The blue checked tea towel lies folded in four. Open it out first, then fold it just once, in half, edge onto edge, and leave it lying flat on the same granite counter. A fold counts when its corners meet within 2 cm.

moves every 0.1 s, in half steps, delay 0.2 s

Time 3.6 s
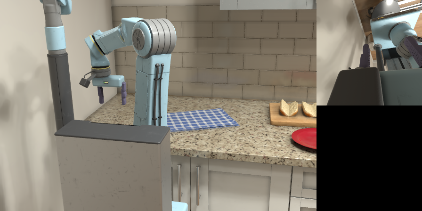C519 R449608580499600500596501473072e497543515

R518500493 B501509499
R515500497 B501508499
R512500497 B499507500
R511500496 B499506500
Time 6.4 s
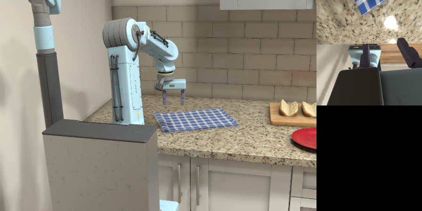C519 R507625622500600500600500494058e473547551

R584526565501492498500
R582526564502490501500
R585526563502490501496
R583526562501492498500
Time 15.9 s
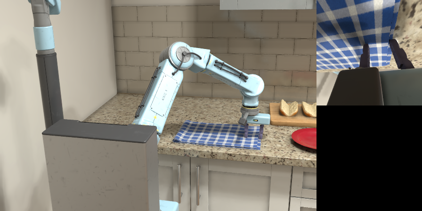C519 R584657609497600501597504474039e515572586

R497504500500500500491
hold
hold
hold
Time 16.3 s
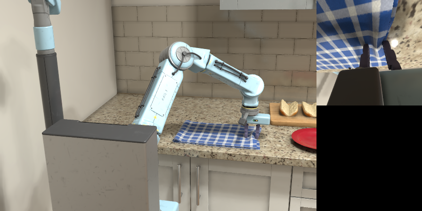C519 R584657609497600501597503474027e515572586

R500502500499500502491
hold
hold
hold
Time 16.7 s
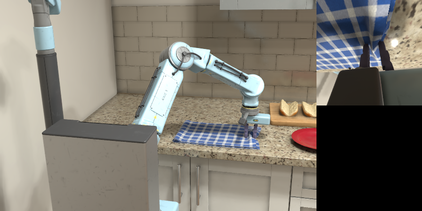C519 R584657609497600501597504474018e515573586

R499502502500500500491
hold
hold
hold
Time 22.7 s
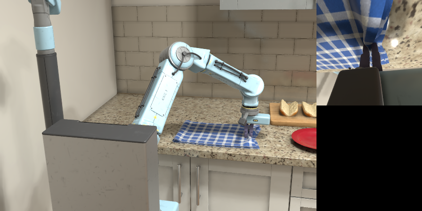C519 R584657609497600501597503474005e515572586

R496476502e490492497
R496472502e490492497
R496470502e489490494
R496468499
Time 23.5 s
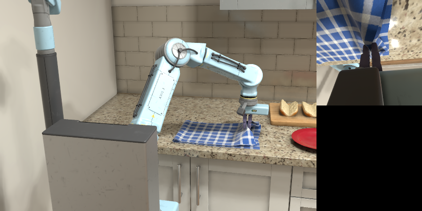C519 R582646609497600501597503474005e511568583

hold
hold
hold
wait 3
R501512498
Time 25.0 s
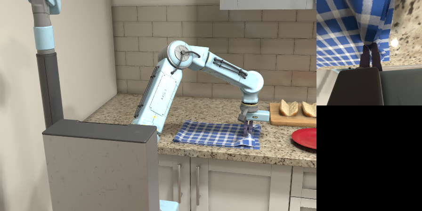C519 R583655609497600501597503474005e514572585

R500504500500500500506
hold
hold
hold
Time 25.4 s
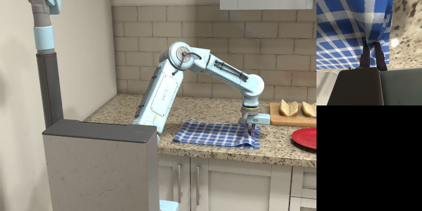C519 R583657609496600501597504474017e515572586

R500502500500500500509
hold
hold
hold
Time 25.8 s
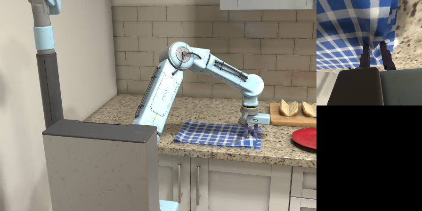C519 R583657609497600501597503474026e515572586

R500502500502500501508
hold
hold
R500504500
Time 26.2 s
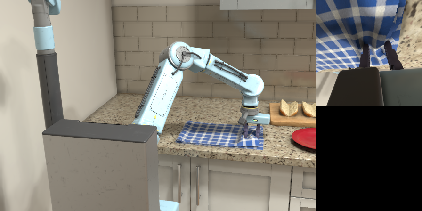C519 R583657609497600501597504474033e515572586

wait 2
R500502500
R500498500498500499500
R500494500498500496500
R500488500498500496500
R500488500500500497500
R500492500500500497500
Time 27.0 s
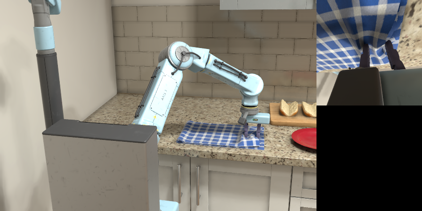C519 R583656609499600500597501474033e514572585

hold
hold
hold
hold
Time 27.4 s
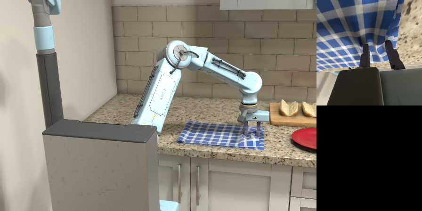C519 R584654609500600500597500474033e513571585

R500500500500498500511
Re498504506
R500500500500500500500
hold
R500500500500500500510
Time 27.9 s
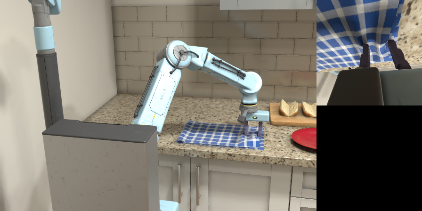C519 R584654609500600500597500475045e513571586

R500498500
R500494500500500500511
R500490500
R500486500
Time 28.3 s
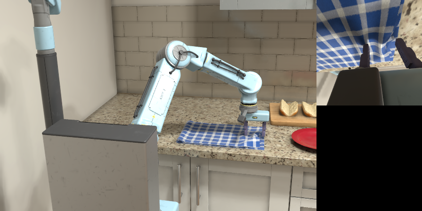C519 R583654609500600500597500475056e512571586

R500484500
R500486500
R500490500
hold
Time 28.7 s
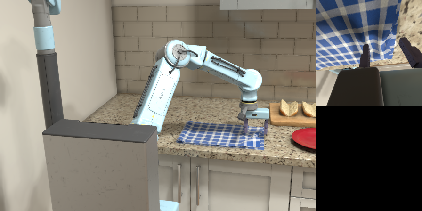C519 R583652609500600500597500475062e512570585

hold
hold
R512502497500500500493
R522504494500502500484
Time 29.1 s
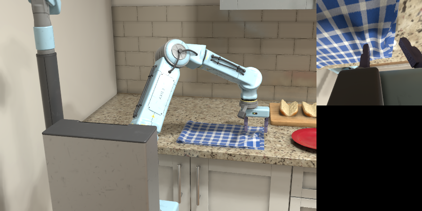C519 R583650609500600500597500475062e512570585

R527504491
R526504492500500500494
R523508493
R519516495
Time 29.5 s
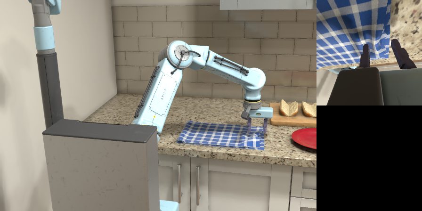C519 R587651608500600500597500474046e515571585

R515518497
R510522497
R507524498
R507522498
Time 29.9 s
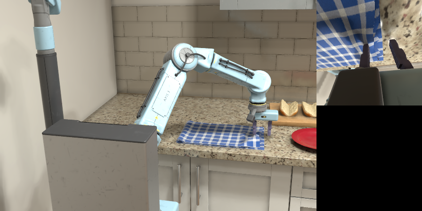C519 R592654607500600500597500474042e519574585

R506512499
hold
R500498500
R497490500500500500495
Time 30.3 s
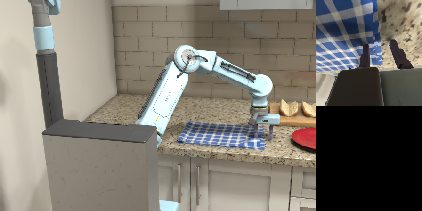C519 R593657606500600500597500474042e521576586

R493486502500500503500
R486484505502500504492
R484486505502500504500
R481488505
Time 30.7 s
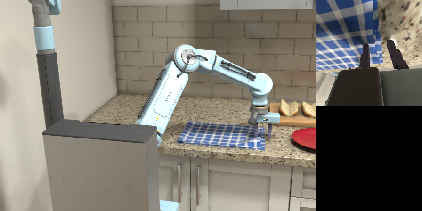C519 R592655607499600500597501474035e520574585

R489494504500500503500
hold
hold
hold
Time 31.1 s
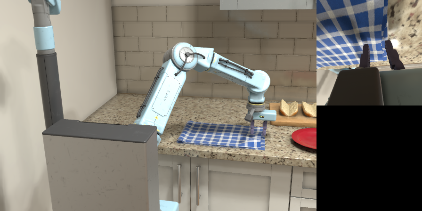C519 R589653608497600501597503474033e518573584

R503498515e499510512
R508494532498500499506
R514494554498502499500
R522494570
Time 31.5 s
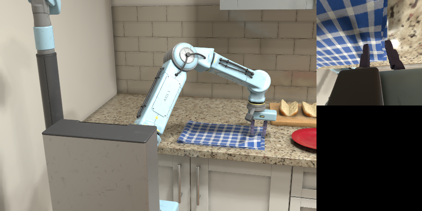C519 R590652610497600501597503474033e519575586

R526502578
R524508577
R519510560501500498500
R512508540
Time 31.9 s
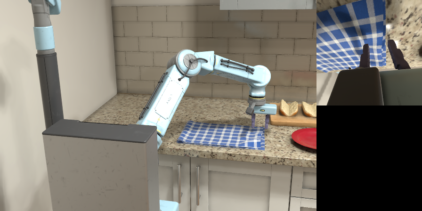C519 R593651623497600500596503473039e523582591

R505504519
hold
R500500500
hold
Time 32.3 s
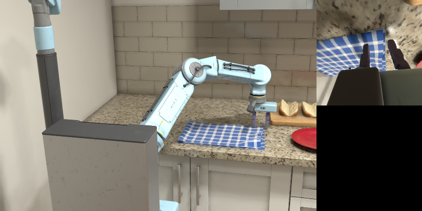C519 R596653632498600501596502473039e527589594

hold
R500508500
R497516500
R497522500
R497518500
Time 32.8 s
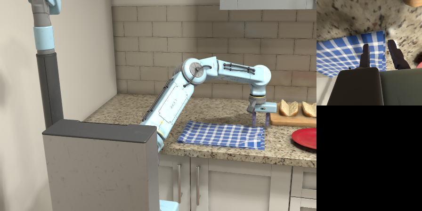C519 R596654632498600501596502473039e527589594

R500510500
R500504500
R500504500500500500492
hold
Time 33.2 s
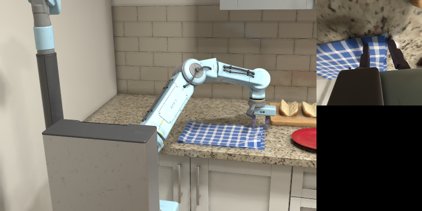C519 R596657632498600501596502473039e526590595

hold
hold
R500502500500500500492
hold
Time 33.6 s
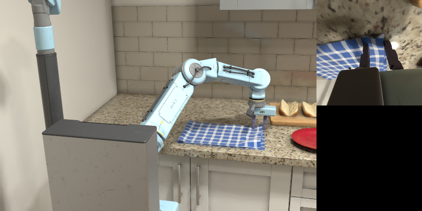C519 R596657632498600501596502473031e526590595

hold
hold
R500504500499500502492
hold
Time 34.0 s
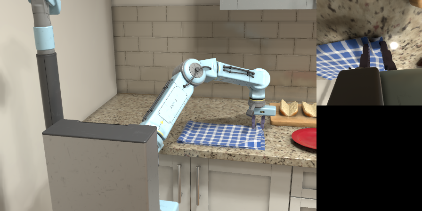C519 R596657632498600501596502473024e526590595

hold
hold
R499504502500500500493
hold
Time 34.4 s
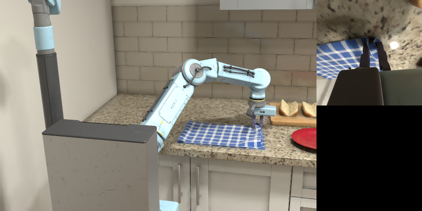C519 R596657632498600500596502473016e527590595

hold
hold
hold
R500502500500500500504
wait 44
R500504500500500500490
Re498504506
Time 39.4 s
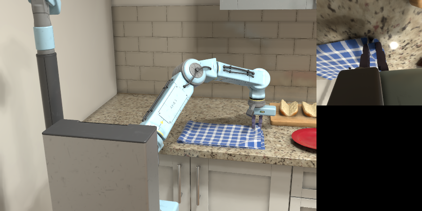C519 R596657632498600501596502473014e526590595

hold
hold
hold
hold
